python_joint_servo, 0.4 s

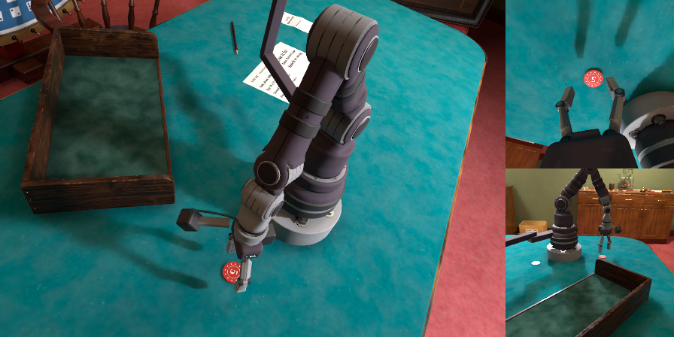R joints -32 30 9 131 5 19 38, 155 123 45, 0 0 -100, 0 -100 0, 55. Camera 291 346 568, -30 -60 -74, -95 23 20
arm.servo_j([-0.554, 0.526, 0.150, 2.286, 0.079, 0.333, 0.657])
arm.gripper.move(0.055)

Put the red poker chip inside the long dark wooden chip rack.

arm.servo_j([-0.555, 0.664, 0.138, 2.300, 0.086, 0.182, 0.648])
